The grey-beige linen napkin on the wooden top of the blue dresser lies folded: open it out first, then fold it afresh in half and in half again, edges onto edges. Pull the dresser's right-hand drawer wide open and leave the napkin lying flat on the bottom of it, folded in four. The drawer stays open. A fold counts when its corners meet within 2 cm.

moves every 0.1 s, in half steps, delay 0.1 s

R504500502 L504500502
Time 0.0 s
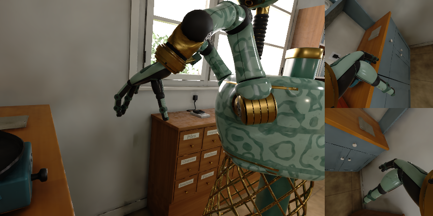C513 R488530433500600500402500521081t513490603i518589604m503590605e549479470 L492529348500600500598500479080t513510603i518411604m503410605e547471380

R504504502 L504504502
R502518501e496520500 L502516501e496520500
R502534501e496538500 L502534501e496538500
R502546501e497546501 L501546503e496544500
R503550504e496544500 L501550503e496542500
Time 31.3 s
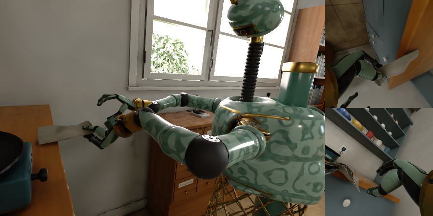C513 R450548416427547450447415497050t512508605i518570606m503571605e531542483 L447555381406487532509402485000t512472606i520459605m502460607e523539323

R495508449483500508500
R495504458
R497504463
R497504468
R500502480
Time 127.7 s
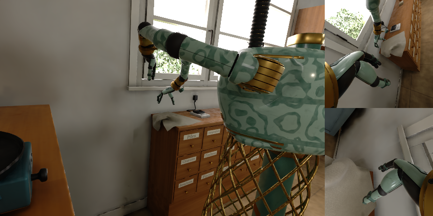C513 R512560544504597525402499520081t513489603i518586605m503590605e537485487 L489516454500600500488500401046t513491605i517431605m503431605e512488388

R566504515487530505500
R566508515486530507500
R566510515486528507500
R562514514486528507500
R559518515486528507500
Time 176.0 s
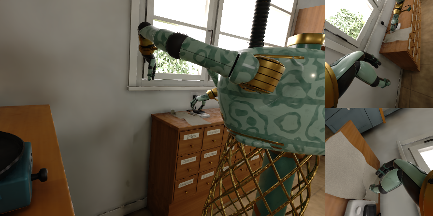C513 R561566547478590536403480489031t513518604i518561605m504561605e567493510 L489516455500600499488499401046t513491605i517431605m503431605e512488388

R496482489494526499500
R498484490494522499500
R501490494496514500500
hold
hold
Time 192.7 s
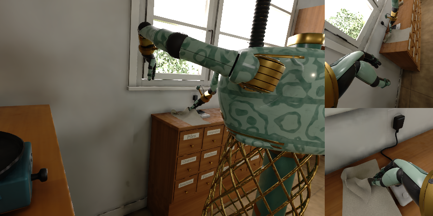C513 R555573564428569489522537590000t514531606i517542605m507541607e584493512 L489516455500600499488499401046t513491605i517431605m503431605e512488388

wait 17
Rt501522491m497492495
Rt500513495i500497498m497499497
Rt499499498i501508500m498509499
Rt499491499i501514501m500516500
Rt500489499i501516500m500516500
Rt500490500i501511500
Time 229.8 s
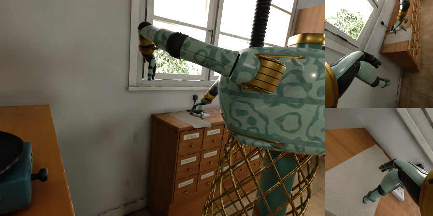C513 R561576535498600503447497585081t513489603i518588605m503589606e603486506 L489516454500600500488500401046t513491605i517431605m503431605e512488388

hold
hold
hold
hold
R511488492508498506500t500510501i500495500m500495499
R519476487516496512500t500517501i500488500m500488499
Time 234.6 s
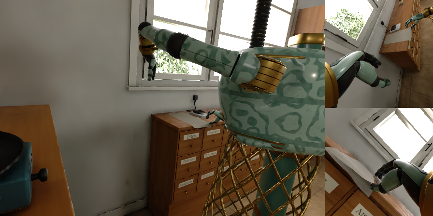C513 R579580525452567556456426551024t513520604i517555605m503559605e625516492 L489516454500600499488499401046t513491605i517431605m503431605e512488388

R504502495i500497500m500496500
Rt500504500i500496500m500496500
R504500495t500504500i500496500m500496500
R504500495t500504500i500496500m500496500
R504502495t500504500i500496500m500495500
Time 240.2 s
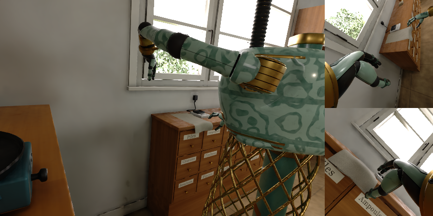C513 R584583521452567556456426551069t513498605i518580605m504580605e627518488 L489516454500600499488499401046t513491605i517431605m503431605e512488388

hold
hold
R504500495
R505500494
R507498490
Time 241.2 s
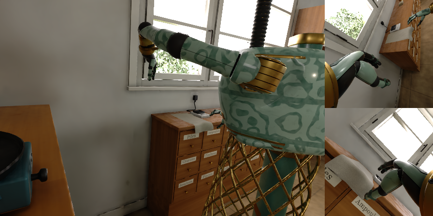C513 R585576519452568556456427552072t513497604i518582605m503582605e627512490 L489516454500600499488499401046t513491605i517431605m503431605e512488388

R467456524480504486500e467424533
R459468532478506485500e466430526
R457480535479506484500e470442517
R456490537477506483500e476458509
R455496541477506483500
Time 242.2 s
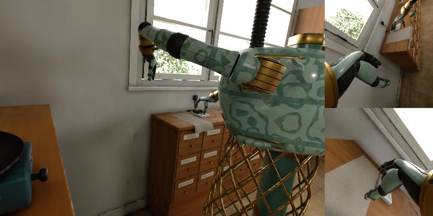C513 R564566538484596523446472580072t513497604i518582605m503582605e611484501 L489516454500600499488499401046t513491605i517431605m503431605e512488388

R458508547484504488500
R462518544485504491500
R466526539485504491500
R471534533487504490500
R481540522492504494500
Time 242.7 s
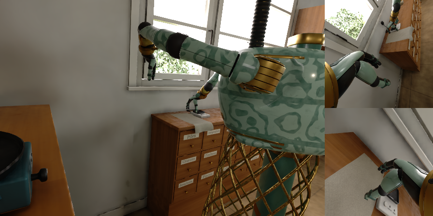C513 R553571550496600505447494585072t513497604i518582605m503582605e595485508 L489516455500600499488499401046t513491605i517431605m503431605e512488388

R491542509
R498536504
R503526499
R506514496
hold
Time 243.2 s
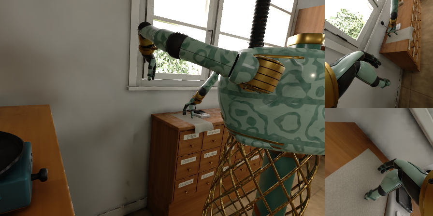C513 R550581554499600501449499586072t513497604i518582605m503582605e590494512 L489516455500600499488499401046t513491605i517431605m503431605e512488388

hold
R504500497
hold
hold
hold
R504502497
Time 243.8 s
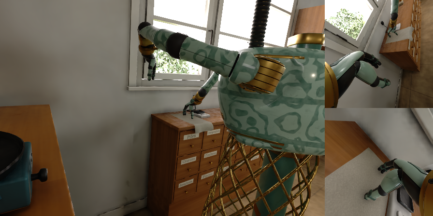C513 R550582554499600501449499586072t513497604i518582605m503582605e590495512 L489516454500600499488499401046t513491605i517431605m503431605e512488388

Rt499501500
R504504495
R502504496
R493504501m500500501
R484504506
R481504507t500502501m501500501
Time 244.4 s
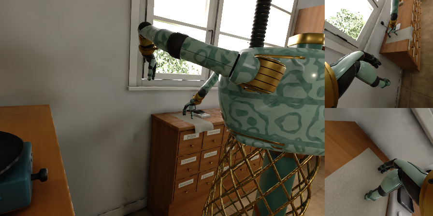C513 R549582554499600501449499586073t512496604i518581605m503581605e589496512 L489516454500600500488500401046t513491605i517431605m503431605e512488388

R480504506
R477504507t501503501m501502500
R480504506
R490504502t503504501
hold
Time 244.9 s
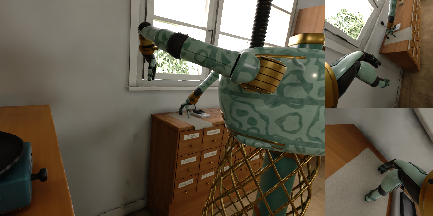C513 R543582557500600502449498586073t511495604i518582605m504581605e587499513 L489516454500600500488500401046t513491605i517431605m503431605e512488389

Rt503504501m500502501
Rt503505501
hold
Rt503505501
Rm500502500
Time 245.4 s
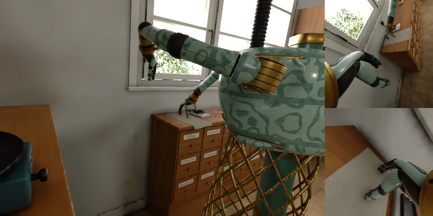C513 R543582557499600502449498586072t512497605i518582605m504582606e587500513 L489516454500600500488500401046t513491605i517431605m503431605e512488389

R504500497
R504494497t503504500
R503484495t502503500
R504474491m500499500e504480497
R505468489t499497500e508482497
R507474490t498496500
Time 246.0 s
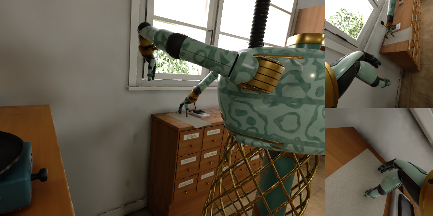C513 R543579557499600501449499586069t515501605i518582605m504583606e587496512 L489516455500600499488499401046t513491605i517431605m503431605e512488388

hold
hold
hold
R504500495
hold
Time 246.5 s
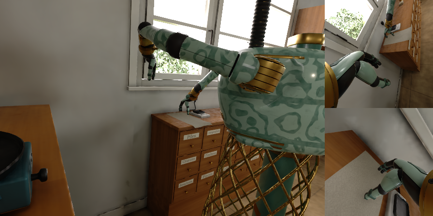C513 R543576557499600501449498586072t513497605i518582605m504582606e588494512 L489516455500600499488499401046t513491605i517431605m503431605e512488388

R508494493504498502500t500503500i500495500m500496500
R520484481508496506500t500510500i500488500m500489500
R531476466515494511500m500489500
R541472460517492515500t500509500i500489500m500488500e554480483
R546472458520490518500t500508500m500489500e558484479
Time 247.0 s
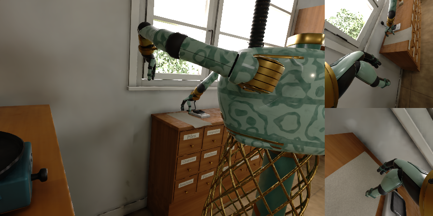C513 R546573554495600508447491584056t513504605i518572605m504574606e594491510 L489516455500600499488499401046t513491605i517431605m503431605e512488388

R550478455522490519500t500509500i500495500m500495500e563494474
R550486455522490519500t500504500i500498500m500498500
R548494458522490519500t500502499i500495499m500498499
R545500461522490519500t500501500i500497500
R543504465522488519500t500503499
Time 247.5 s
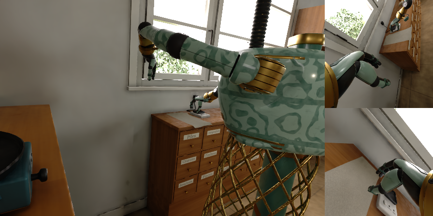C513 R558567543475593527444463574040t513513605i518565605m504565606e611490503 L489516454500600500488500401046t513491605i517431605m503431605e512488388

R543506465522488519500t500510499i500495500m500497500
R543506465522490519500t500503500i500499500m500500501
R543504465522490519500t500507499i500495499m500497500
R544506468525490518500t499497500i500503500m500501500
R544506468525488518500
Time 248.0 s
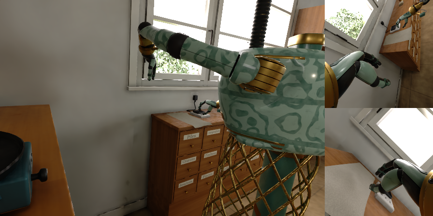C513 R569568533454578542447438558030t513519604i518560605m504562605e617497500 L489516454500600499488499401046t513491605i517431605m503431605e512488388

R541506468522488519500m500501500
R540508472522490519500i500501500
R538512471520492514500
R537520469514494509500
R533528471
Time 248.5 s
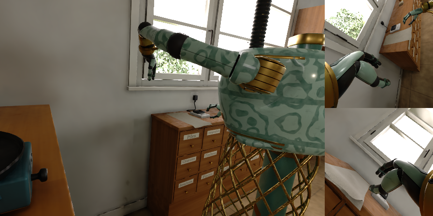C513 R580569525437558552455419537034t512516604i518562605m504563605e621510497 L489516454500600499488499401046t513491605i517431605m503431605e512488388

R526532477502500501500
R517526483
R508512493
hold
R501500498
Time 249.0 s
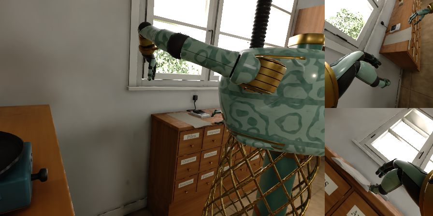C513 R585576520435555553457417534034t512516604i518562605m504563605e625519491 L489516454500600499488499401046t513491605i517431605m503431605e512488389

hold
R496512500498500499500
R489536504
R482538509
R480520515
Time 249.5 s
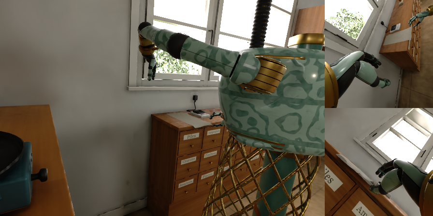C513 R583581521435556552456417535034t512516604i518562605m504563605e624522490 L489516454500600500488500401046t513491605i517431605m503431605e512488389

R481506518
R482498516
R489492508
R496482503
R501482498
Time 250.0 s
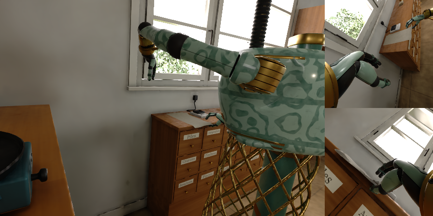C513 R579581525436556552456417535034t512516604i518562605m504563605e622524492 L489516454500600499488499401046t513491605i517431605m503431605e512488389

hold
R501498498
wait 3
R504500497t500505500i500496500m500495500
hold
R503500495i500496500m500495500
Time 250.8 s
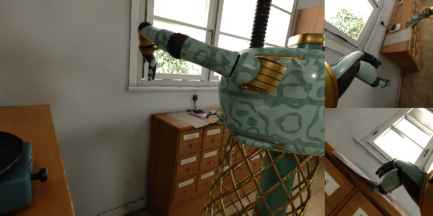C513 R579580525436556552456417535030t512518604i518561605m504561605e622522493 L489516454500600499488499401046t513491605i517431605m503431605e512488389

R503502495t500504500i500496500m500495500
R504502495t500503500i500496500m500495500
Rt500503500i500496500m500495500
R504500497t500503500i500496500m500495500
R504500497t500503500i500496500m500495500
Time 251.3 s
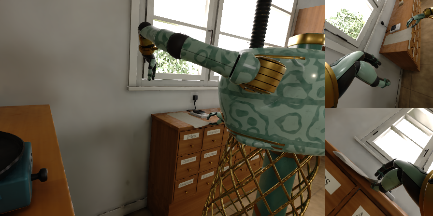C513 R579580525436556552456417535018t513523604i518555605m504553605e622522492 L489516454500600499488499401046t513491605i517431605m503431605e512488389

R503502495t500504500i500496500m500495500
R503502495t500504500i500495500m500495500
R504500497t500504500i500495500m500495500
R504500497t500504500i500495500m500495500
R504500497t500504500i500495500m500495500
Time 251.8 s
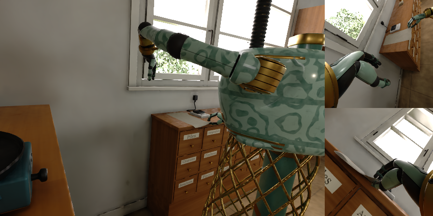C513 R580581524436556552456417535006t513528604i518548605m504546605e622523492 L489516454500600499488499401046t513491605i517431605m503431605e512488389

Rt500504500i500495500m500495500
Rt500504500i500495500m500495500
Rt500505500i500494499m500495499
Rt500506500i500494498m500496499
Rt500504499i500497499m500498499
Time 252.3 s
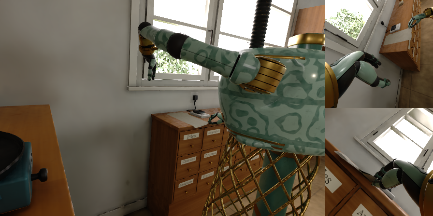C513 R580581524436556552456417535000t513530605i518544606m504541606e622523492 L489516454500600499488499401046t513491605i517431605m503431605e512488389

Rt501511496i499493497m500494497
Rt501518494i498489496m501492496
Rt502521492i498486494m501491495
hold
hold
hold
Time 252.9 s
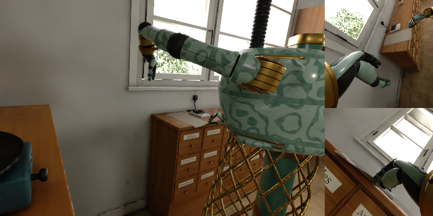C513 R580581524436556552456417535000t513530606i516542605m506541606e622523492 L489516454500600499488499401046t513491605i517431605m503431605e512488389

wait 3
R499496497498502499500e504496497
R487486494493510492500
R474474490485518484500
R465470490481520480500
R464470492481518480500
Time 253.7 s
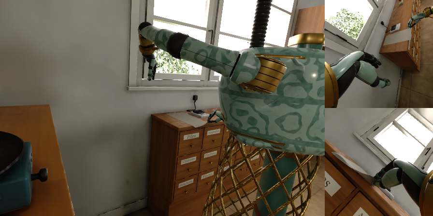C513 R577578523444563553454423544000t512530606i516542605m506541606e623516494 L489516454500600499488499401046t513491605i517431605m503431605e512488388

R464468496478514481500
R464466501476512480500e477432520 Le503500504
R463464505476508480500
R462462511476506480500
R458462518476506480500
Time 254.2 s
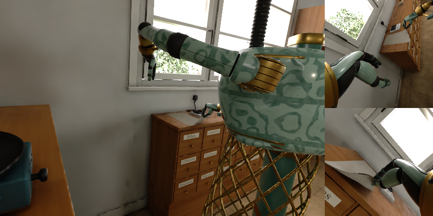C513 R568570523466584542448446566000t513530606i516542605m506541606e617498500 L489516455500600499488499401046t513491605i517431605m503431605e512488388

R453462524475506482500
R451466530475508482500
R449470538475508482500
R447474548480510486500
R446478554484512492500
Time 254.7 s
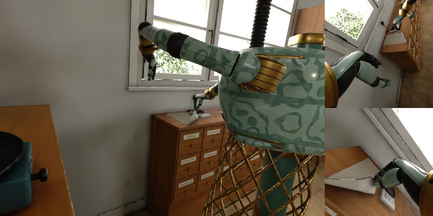C513 R555562530487597521444475579000t513530605i516542605m506541606e612484500 L489516454500600499488499401046t513491605i517431605m503431605e512488388

R450486560489512495500
R453494567495512497500
R460502572499512502500
R467512575501512503500e456544528
R478522576505512503500e461556526
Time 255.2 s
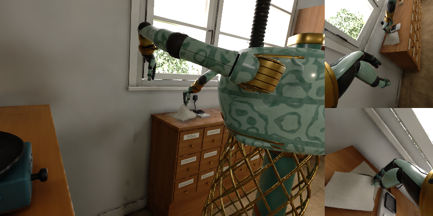C513 R541560548493599511451487586000t513530605i516542605m506541607e598485507 L489516454500600499488499401046t513491605i517431605m503431605e512488388

R488532574509512504500e475570521
R497540572509514504500e478586518
R506546567508514502500
R514548560510512502500
R523546555510512502500
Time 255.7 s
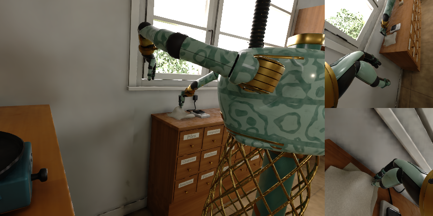C513 R538570568493599515461483591000t513530605i516542605m506541607e591503512 L489516455500600500488500401046t513491605i517431605m503431605e512488388

R532536546510512502500
R534524536508512502500
R525512518
hold
R504500495
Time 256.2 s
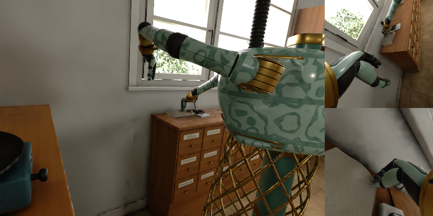C513 R544578580492597522470477593000t513530605i516542605m506541607e586513512 L489516455500600499488499401046t513491605i517431605m503431605e512488388

hold
hold
hold
hold
R503498493
R504498491
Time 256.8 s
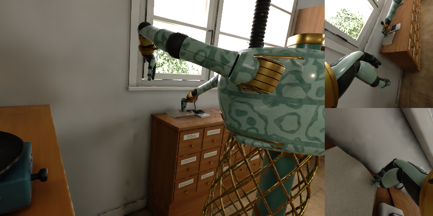C513 R544579580492597522470477592000t513530605i516542605m506541607e586514512 L489516455500600499488499401046t513491605i517431605m503431605e512488388

R506498492
hold
hold
R504500486
R508502479
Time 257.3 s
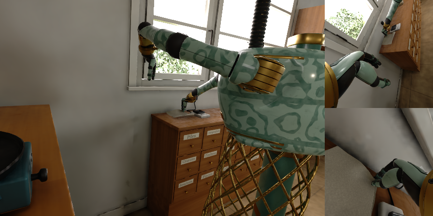C513 R544578580492597522470476592000t513530605i516542605m506541607e587513512 L489516455500600499488499401046t513491605i517431605m503431605e512488388

R509504476
R509504476
R509506476
R508506479
R507504486
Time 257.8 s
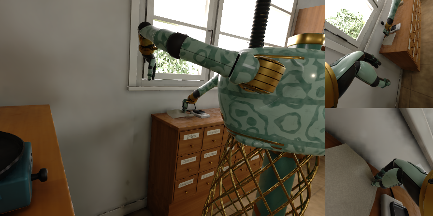C513 R546579575492597523470476592000t513530605i516542605m506541607e589510512 L489516454500600500488500401046t513491605i517431605m503431605e512488388

R504504491500500500500
hold
hold
R504496497
R506492501
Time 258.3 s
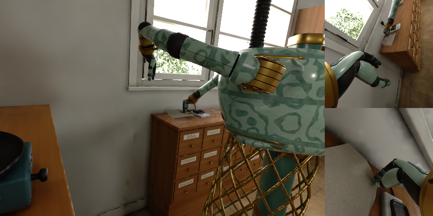C513 R546579574492597523470476592000t513530605i516542605m506541607e589509512 L489516454500600499488500401046t513491605i517431605m503431605e512488388

R507494508
R508496511
R506496505
hold
hold
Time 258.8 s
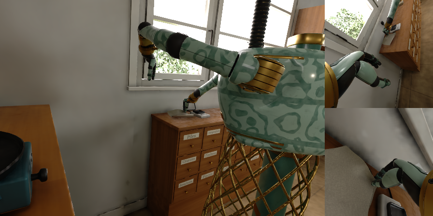C513 R547579577492597522470476592000t513530605i516542605m506541606e589509512 L489516455500600499488499401046t513491605i517431605m503431605e512488388

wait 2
Rt502518493i500490495m498493496
Rt501506497i501502500m497503499
Rt500491499i501515501m498517499
Rt500486499i502516500m499520499
Rt500483500i501519499m500518499
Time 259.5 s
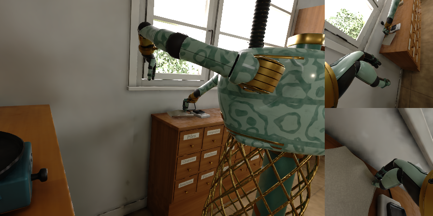C513 R547578577492597523470476592007t513529604i517548606m504549606e589509512 L489516455500600499488499401046t513491605i517431605m503431605e512488388

Rt500490500i501511499
Rt500496500m500504500
hold
hold
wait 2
R504498497
